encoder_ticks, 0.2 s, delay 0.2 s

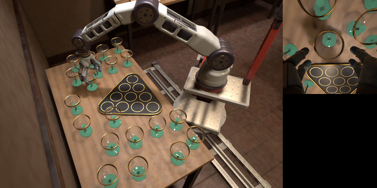R joints 73 54 68 0 58 115, 495 -678 122, 0 0 -100, -99 15 0, 104, tips 18 -60 147, 18 60 147, -18 60 147, -18 -60 146. Torso joints 380. Base. Camera 1179 -32 927, -61 -28 -75, -39 92 -2
2883,2662,2819,2047,2710,3358,104,18,-60,147,18,60,147,-18,60,147,-18,-60,146,380,0,0,2048

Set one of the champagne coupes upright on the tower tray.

2886,2675,2792,2046,2724,3463,104,18,-61,147,18,60,147,-18,60,147,-18,-60,147,380,0,0,2048
